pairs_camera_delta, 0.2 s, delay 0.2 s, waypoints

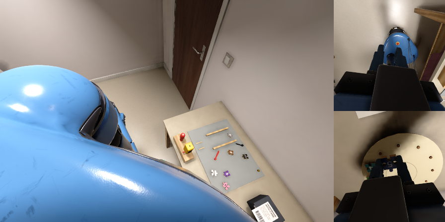R 648 799 493, -1 52 86, -33 -81 49, 32. L -306 99 810, 0 52 85, 99 -13 8, 26. Base. Camera 930, 0 -52 -85

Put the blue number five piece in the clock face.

R: position x=+0 y=+3 z=+5 rotation rx=+0.0 ry=+0.3 rz=-0.6 grip=-2 | L: position x=+0 y=+1 z=+0 | base forward=+0 left=+0 turn_left=+0.0
